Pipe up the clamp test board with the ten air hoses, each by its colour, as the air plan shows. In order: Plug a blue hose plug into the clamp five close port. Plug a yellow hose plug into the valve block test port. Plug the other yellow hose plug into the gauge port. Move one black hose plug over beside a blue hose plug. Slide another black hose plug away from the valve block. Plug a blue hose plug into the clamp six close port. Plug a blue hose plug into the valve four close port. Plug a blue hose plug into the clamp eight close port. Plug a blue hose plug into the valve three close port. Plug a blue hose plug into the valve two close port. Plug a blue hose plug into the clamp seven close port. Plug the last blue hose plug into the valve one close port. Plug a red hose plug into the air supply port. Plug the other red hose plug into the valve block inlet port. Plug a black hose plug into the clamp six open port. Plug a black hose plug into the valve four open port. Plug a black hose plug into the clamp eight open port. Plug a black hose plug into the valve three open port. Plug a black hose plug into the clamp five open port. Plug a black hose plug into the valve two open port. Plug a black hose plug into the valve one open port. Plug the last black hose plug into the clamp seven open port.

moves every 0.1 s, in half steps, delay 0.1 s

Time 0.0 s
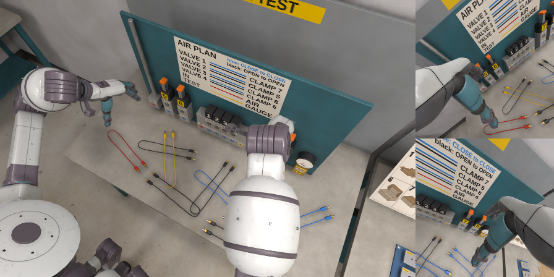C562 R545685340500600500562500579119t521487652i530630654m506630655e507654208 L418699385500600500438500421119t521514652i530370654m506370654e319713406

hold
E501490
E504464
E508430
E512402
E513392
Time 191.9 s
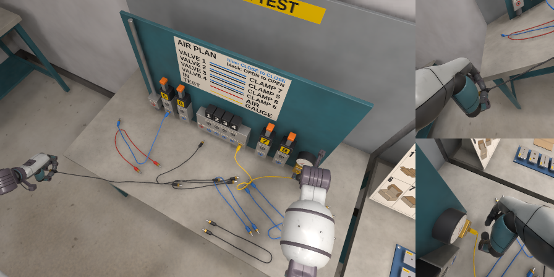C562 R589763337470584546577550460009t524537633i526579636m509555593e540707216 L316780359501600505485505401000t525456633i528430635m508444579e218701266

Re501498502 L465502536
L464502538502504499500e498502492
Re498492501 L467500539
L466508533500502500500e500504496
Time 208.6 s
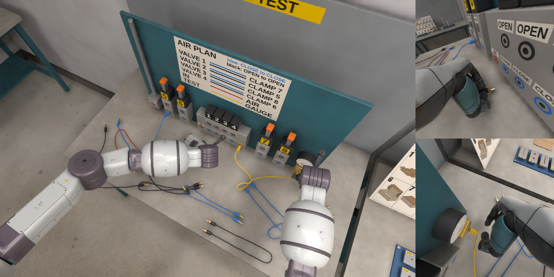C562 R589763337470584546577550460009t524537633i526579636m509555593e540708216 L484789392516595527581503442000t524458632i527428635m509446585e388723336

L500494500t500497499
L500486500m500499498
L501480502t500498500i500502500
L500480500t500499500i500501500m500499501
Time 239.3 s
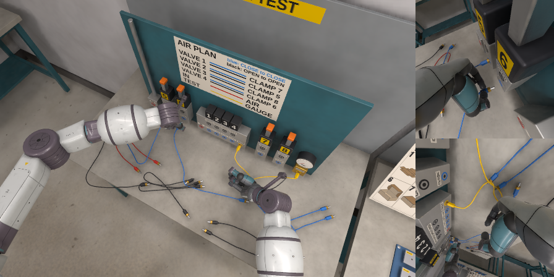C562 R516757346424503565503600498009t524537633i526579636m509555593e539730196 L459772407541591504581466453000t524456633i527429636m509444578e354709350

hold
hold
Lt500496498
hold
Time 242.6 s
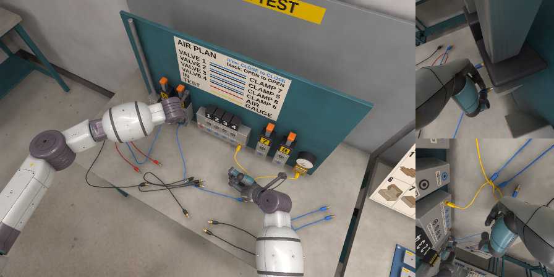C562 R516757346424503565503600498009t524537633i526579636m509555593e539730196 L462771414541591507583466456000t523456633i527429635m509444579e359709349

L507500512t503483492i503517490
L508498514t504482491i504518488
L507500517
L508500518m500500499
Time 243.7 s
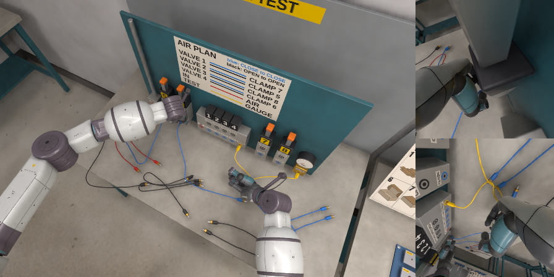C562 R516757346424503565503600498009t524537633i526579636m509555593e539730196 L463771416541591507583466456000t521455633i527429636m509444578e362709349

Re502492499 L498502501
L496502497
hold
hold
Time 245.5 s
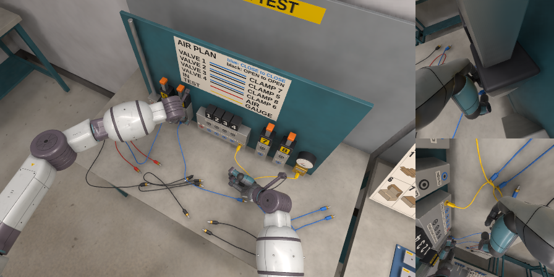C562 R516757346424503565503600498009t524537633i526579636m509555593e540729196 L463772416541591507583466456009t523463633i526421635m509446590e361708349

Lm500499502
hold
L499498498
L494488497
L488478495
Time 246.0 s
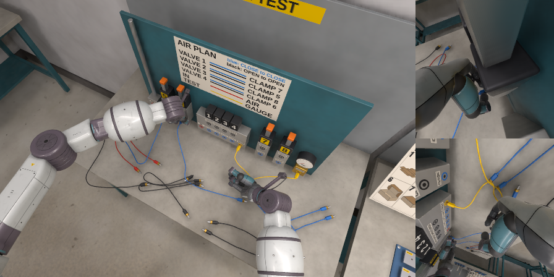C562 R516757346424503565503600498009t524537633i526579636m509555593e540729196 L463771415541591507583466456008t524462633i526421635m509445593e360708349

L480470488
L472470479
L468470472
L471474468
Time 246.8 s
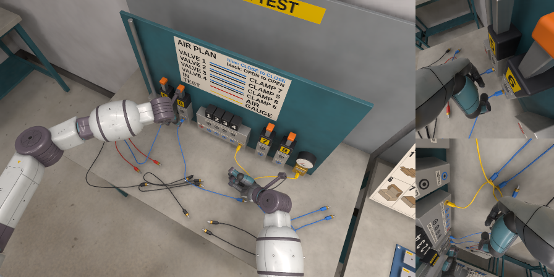C562 R516757346424503565503600498009t524537633i526579636m509555593e540729196 L455763409541591507583466456008t524462633i526421635m509445593e349706351

R509500495 L498492480501502502500e494490501
R518498488 L496484456502504503500
R529496482 L495478429506508506500
R534500479 L495482416505510509500e480490504
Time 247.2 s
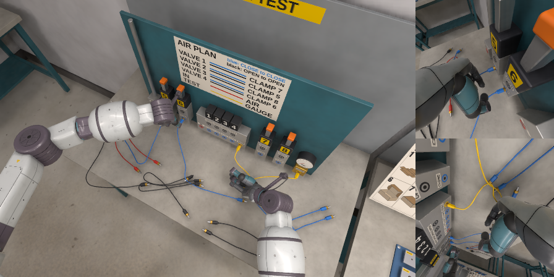C562 R518757345424503565503600498009t524537633i526579636m509555593e540728195 L455761403540591508583468454008t524462633i526421635m509445593e347704352

R539500480 L502480412506512510500
R541502479 L511482416506512510500
R543498478 L531486423507516508500
R542500477 L544494427507522508500e535488497
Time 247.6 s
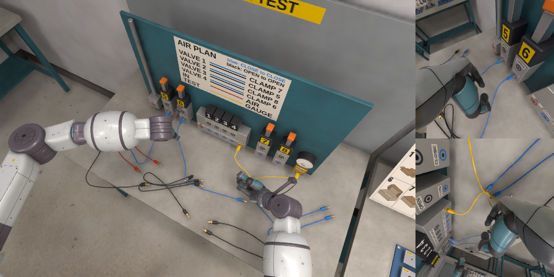C562 R526757340424503565503600498009t524537633i526579636m509555593e541728192 L455757386535593510580475446008t524462633i526421635m509445593e347702352

R543498478 L557500430507528508500
R541500479 L563500433507532505500
R538500479e503488489 L567504435506532503500e544494492
R537500480 L566506438506532503500
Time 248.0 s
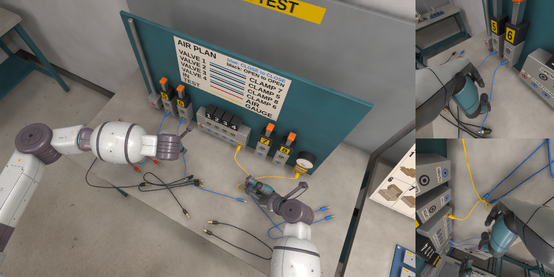C562 R535757336424503565503600498009t524537633i526579636m509555593e541727189 L467757372533594508569482430008t524462633i526421635m509445593e356701351

R537496480 L567508440505532502500
R537500480 L566514438505532502500e547500490
R537500480 L566516443505530502500
R537500480 L568514442506530503500
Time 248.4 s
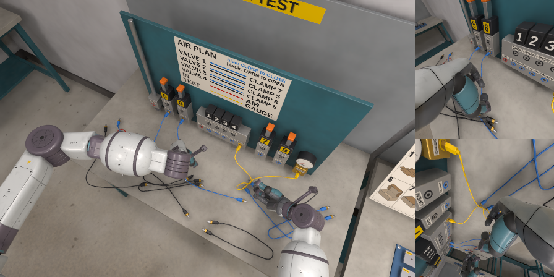C562 R542756332424503565503600498009t524537633i526579636m509555593e541726188 L481759359532594505551487415008t524462633i526421635m509445593e366700349

R537498480 L570516441505530502500e552500483
R534500479 L571520442505532502500
R536500478 L572522444507532501500
R537502480 L572526444507532501500e553506480
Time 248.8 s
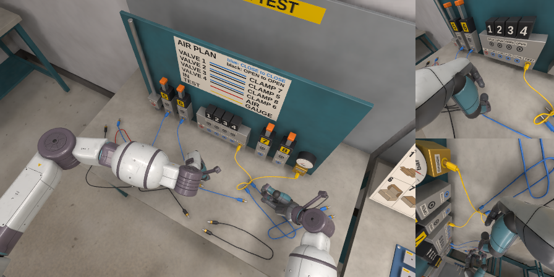C562 R549756327424503565503600498009t524537633i526579636m509555593e542725186 L495762347531595502532491406008t524462633i526421635m509445593e377701345

R538498481 L573528446507532501500
R537500480501500497500 L572534449507532501500
R538498479 L567540451506534499500e541516479
R537498480 L564542455507532496500
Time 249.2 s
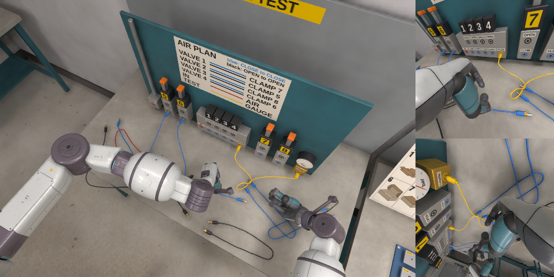C562 R557756323424504565504600499009t524537633i526579636m509555593e542724185 L510769336529596500510497401008t524462633i526421635m509445593e387703340

R536498482 L559542463507530496500
R532500484 L551542469505526497500e529520482
R524502486 L538532479503518498500
R515500490 L527520487501512497500
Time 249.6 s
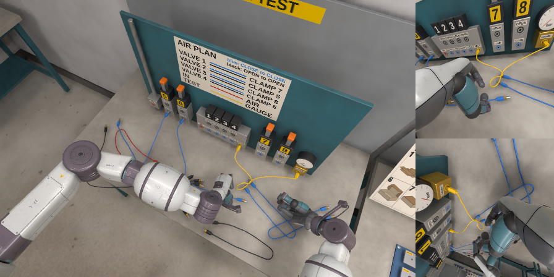C562 R564756319424504565504600499009t524537633i526579636m509555593e542724186 L521777328530595498490501401008t524462633i526421635m509445593e394706336

R506500494 L512512493501506497500
hold
hold
hold
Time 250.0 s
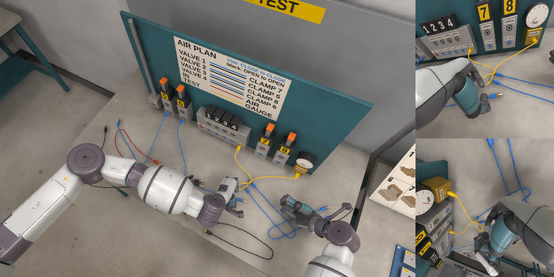C562 R566756318424504565504600499009t524537633i526579636m509555593e542724186 L524779327531595497486502401008t524462633i526421635m509445593e394708335

L510512497500502500500
L518524492
L522532490e522516486
Re502494499 L521530493501500497500
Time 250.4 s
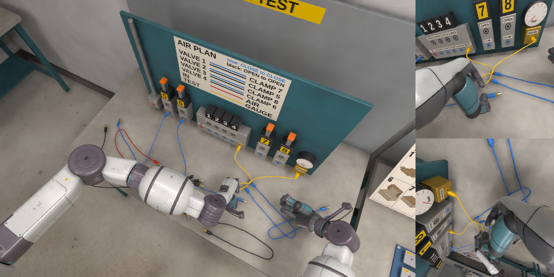C562 R566756318424504565504600498009t524537633i526579636m509555593e542724186 L526782326531595497485501401008t524462633i526421635m509445593e397710334

L514526497
L504522495
L495518482
L491512471
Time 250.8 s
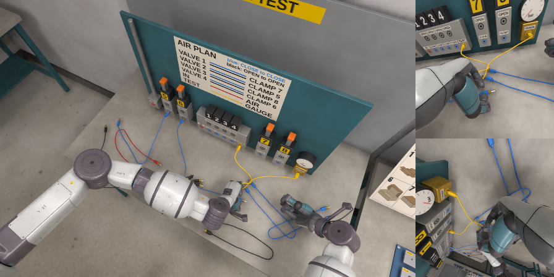C562 R566756318424504565504600499009t524537633i526579636m509555593e542723186 L528788325531595497485502401008t524462633i526421635m509445593e399713332

L494508476
L498508488
hold
hold
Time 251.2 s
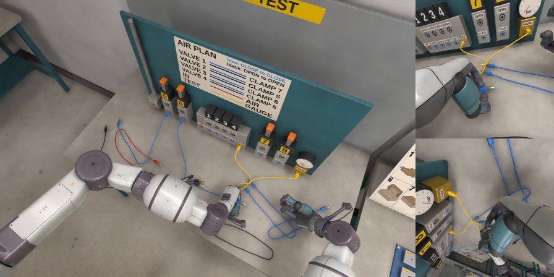C562 R566756318424504565504600499009t524537633i526579636m509555593e542723186 L527789321532595497485502401008t524462633i526421635m509445593e399714332

L500502500
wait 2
Lt501501500
Lt501500500i500501500
Lt500496500i500505500
Li500501500
Li500499500
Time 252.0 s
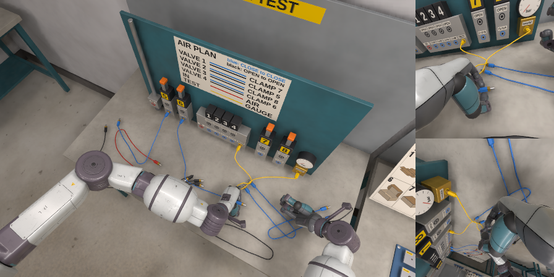C562 R566756318424504565504600499009t524537633i526579636m509555593e542723186 L527789321532595497485502401005t524460633i526424635m509445593e399714332

Lt500497500
hold
Lt500497500
Lt500497500
hold
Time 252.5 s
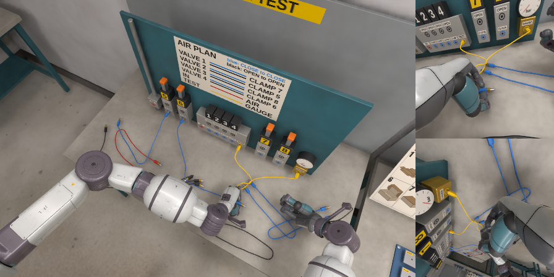C562 R566756318424504565504600499009t524537633i526579636m509555593e542723186 L527789321532595497485502401002t524456633i526421635m509445593e399714332

Lt500498501
Lt500498501
Lt500502500
Lt500501499i500503499m500500499
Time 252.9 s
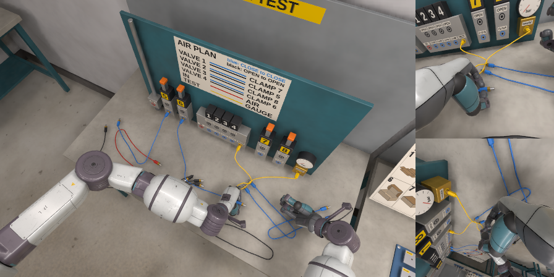C562 R566756318424504565504600499009t524537633i526579636m509555593e542723186 L527789321532595497485502401000t525454633i526421635m509445593e399714332

Lt500500498i501504498m500501496
Lt500498499
Li500502499m500500496
L500492500m500500496
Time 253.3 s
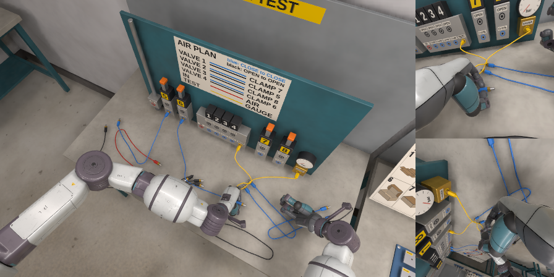C562 R566756318424504565504600499009t524537633i526579636m509555593e542723186 L527789321532595497485502401000t525454632i527424634m509446589e399714332

L501484502m500500496e503484501
L501478502m500500496
L501478502t500501500
L500482500
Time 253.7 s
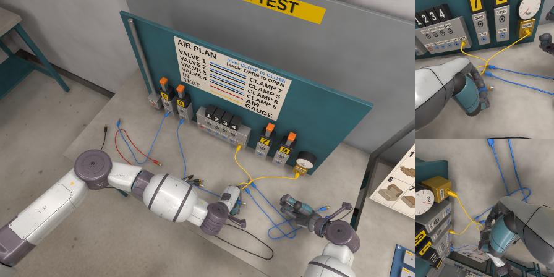C562 R566756318424504565504600499009t524537633i526579636m509555593e542723186 L527786321532595497485502401000t525454632i527424634m509446584e399712332

L500480500m500500501
L499480498i500500501
L499480498t500499500
L499488498
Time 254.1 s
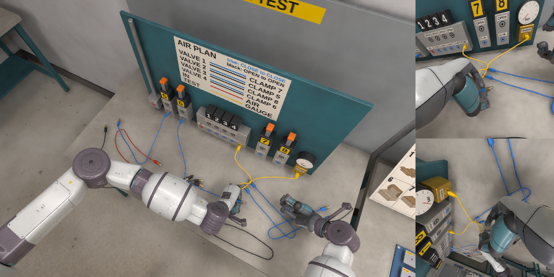C562 R566756318424504565504600499009t524537633i526579636m509555593e542723186 L527782321532595497485502401000t524455632i527424635m509446584e398710333

hold
Lm500500501
Li500501499
Lt500499500
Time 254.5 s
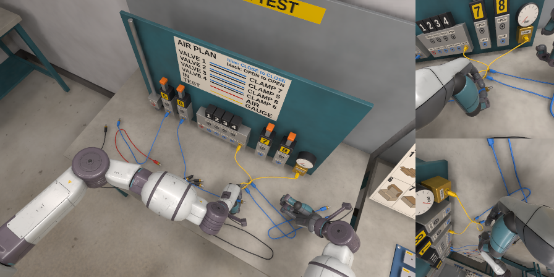C562 R566756318424504565504600499009t524537633i526579636m509555593e542723186 L527781321532595497485502401000t524454632i527424635m509446585e398710333

L500508500
L500520500
L500528500e503508498
L500526500
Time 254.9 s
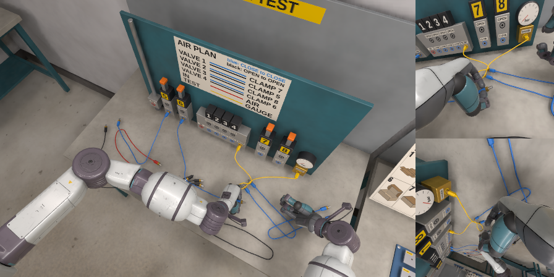C562 R566756318424504565504600499009t524537633i526579636m509555593e542723186 L527784321532595497485502401000t525454633i527425634m509446585e399711332

L500524500
L499522498
L499518498
hold
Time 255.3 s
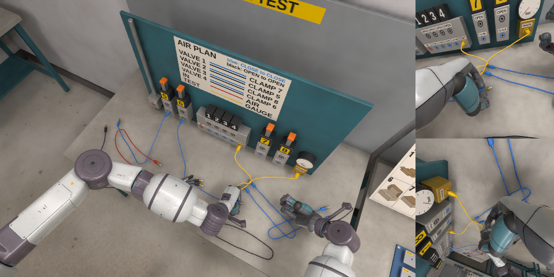C562 R566756318424504565504600499009t524537633i526579636m509555593e542723186 L527789321532595497485502401000t525454633i527425634m509446585e399714332

hold
hold
hold
hold
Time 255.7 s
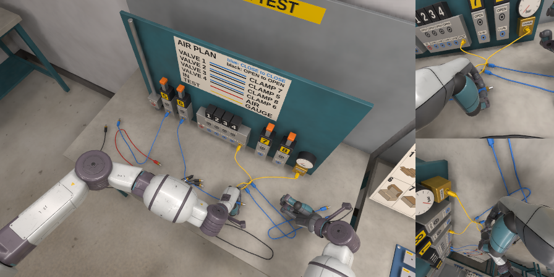C562 R566756318424504565504600499009t524537633i526579636m509555593e542723186 L527789321532595497485502401000t525454632i527424634m509446585e399714332

Lt500501500i500499500
Lt500502500i500498500
hold
Lt500504500i500497500
hold
Lt500505500m500500502
Lt500505501i500500501m500500504
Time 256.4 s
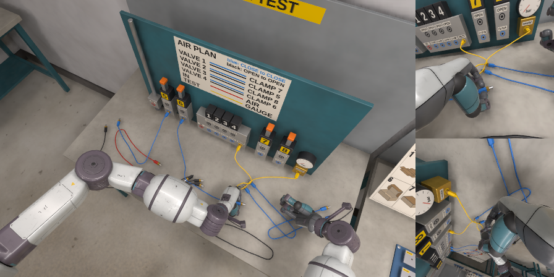C562 R566756318424504565504600499009t524537633i526579636m509555593e542723186 L527789321532595497485502401004t525458632i527421634m509446586e399714332

Lm500500505
Lm500500505
hold
Li499499500
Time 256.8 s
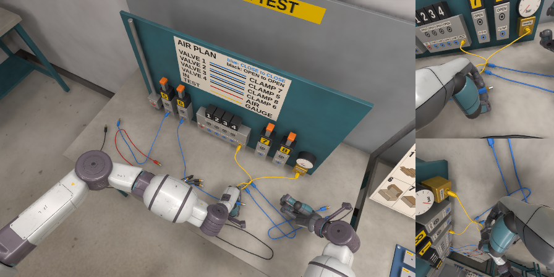C562 R566756318424504565504600499009t524537633i526579636m509555593e542723186 L527789321532595497485502401008t524462633i526421635m509446592e399714332

Lt499501500
L501500502
L502500503
L501500506
L497500506501488502500
L492498507501476502500
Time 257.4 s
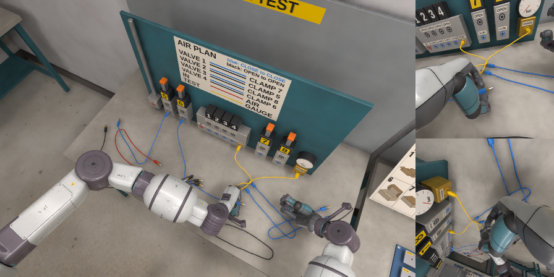C562 R566756318424504565504600499009t524537633i526579636m509555593e542723186 L527789322532595497486502401009t524463633i526420635m509446592e399714331

L494502501501480502500
Le510498494
L498506501
hold
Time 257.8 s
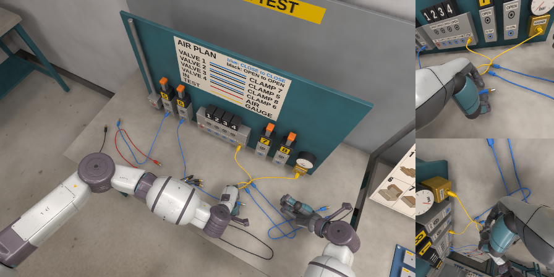C562 R566756318424504565504600499009t524537633i526579636m509555593e542723186 L526789322531595501497502400009t524463633i526420635m509446592e401714330

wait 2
Lt500499500i500501500m500500501
Lt500495500i501505500
hold
Li501505500
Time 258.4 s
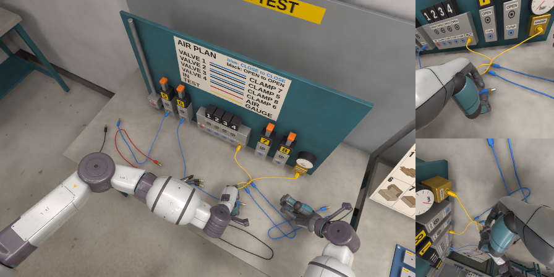C562 R566756318424504565504600499009t524537633i526579636m509555593e542723186 L526789322531595501497502400005t524460633i527423635m509446593e401714330

Li500505500
Lt499499501
Lt500502501i499500500
Lt500500499i500501499m500500498
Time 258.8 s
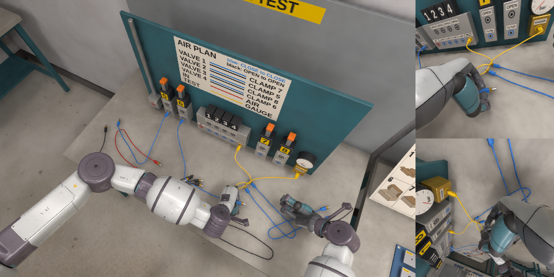C562 R566756318424504565504600499009t524537633i526579636m509555593e542723186 L526789322531595501497502400001t524458633i527427636m509446593e401714330

Lt500499499i500502498m500501496
L502502499t500497499i501504499
Lm500500496
Lm500500496
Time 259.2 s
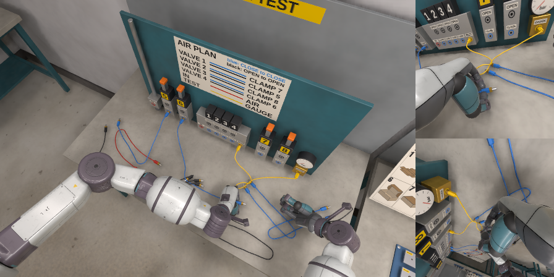C562 R566756318424504565504600499009t524537633i526579636m509555593e542723186 L526789322531595501497502400000t524458632i527428635m509447589e401714330

L500494500m500500496
L498488501m500500496
L500480500m500500496
L500478500t500498500m500499498
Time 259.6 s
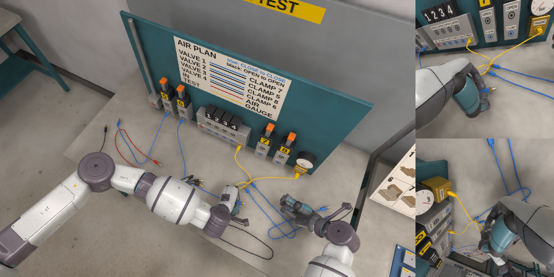C562 R566756318424504565504600499009t524537633i526579636m509555593e542723186 L526788322531595501497502400000t524457633i527429635m509446584e401713330

L502478499m500499500
L501482502m500499502
L503482501e501484502
L501480502
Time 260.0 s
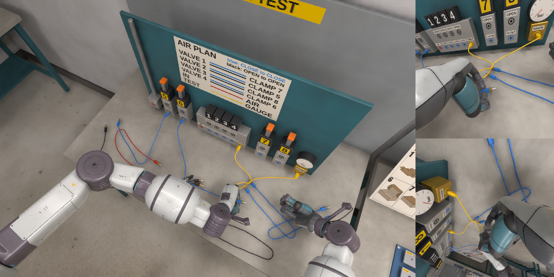C562 R566756318424504565504600499009t524537633i526579636m509555593e542723186 L526784323531595501497503400000t524457633i527429635m509445584e401711331

L502486499
L500494500
hold
hold
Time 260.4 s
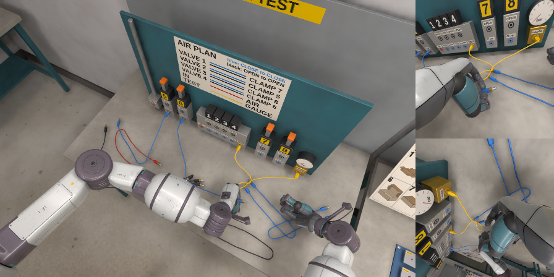C562 R566756318424504565504600499009t524537633i526579636m509555593e542723186 L526781322531595501497503400000t524457633i527429635m509445585e401710331

L492490507496492500500t501497499i500503499
L483476514490486499500t501495498i500504498m500500498
L472464524486478499500m500500497
L466460530482474501500i501505498m500500496e476488515
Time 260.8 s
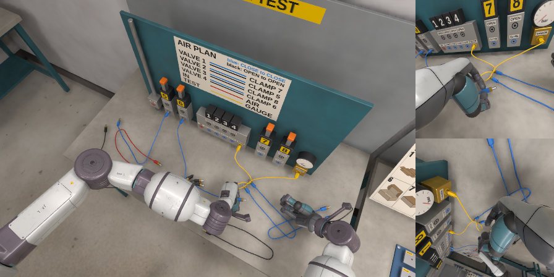C562 R566756318424504565504600499009t524537633i526579636m509555593e542723186 L524778324531595499503498400000t525457633i527429635m509445584e399710333

L467462532479472500500t500495498
L467466532481470499500t500494497i501506497m500499497
L468478529479470500500t500493497i501507497
L470484528479472500500t500494497i501506497e483500510
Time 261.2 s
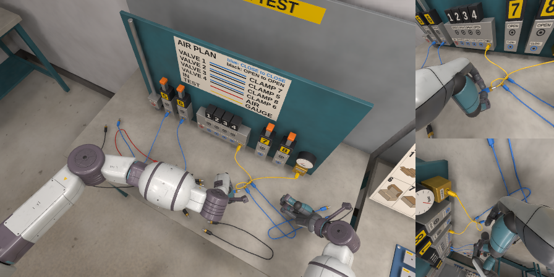C562 R566756318424504565504600498009t524537633i526579636m509555593e542723186 L517771330533594493523485404000t525456633i527429636m509444579e394709336

L471492530481472499500t500493497i501507496
R500500500 L473498529484470495500t500496498i501505497
L475502530483470494500
L480500534482472492500
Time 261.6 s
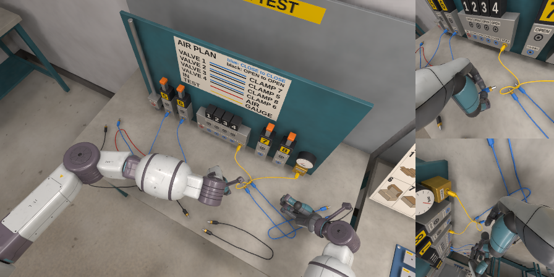C562 R566756318424504565504600499009t524537633i526579636m509555593e542723186 L512769336538592488542472414000t525456633i527429636m509444579e389712338

L483498539483472491500
L485500538484470493500t500495498e482512508
L488500541484470493500t500494498i501506497
L491500542483472491500t500495498i501505497
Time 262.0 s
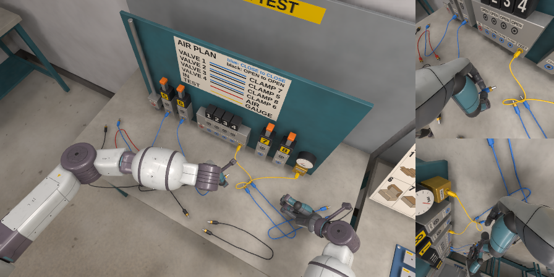C562 R566756318424504565504600498009t524537633i526579636m509555593e542723186 L508769344546588486556459428000t525456633i527429636m509444579e385715339

L493502545483472491500t500494498i501506497
L494504547483470491500t500493497i501507496
L497504548483470491500t501492497i502508496
L502502549483472491500t501491496i502509495
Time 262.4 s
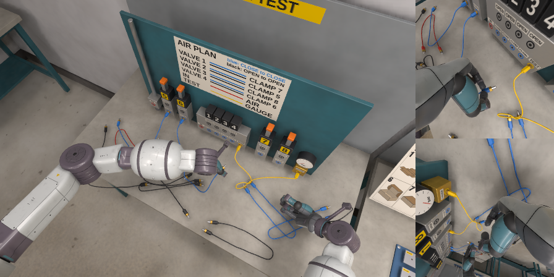C562 R566756318424504565504600499009t524537633i526579636m509555593e542723186 L508769353554583486566448446000t525456633i527429636m509444579e383718339

L512502559489478488500t501490495i502510494e502504499
L521506566494484485500
L525508566497490483500
L527510561501494486500
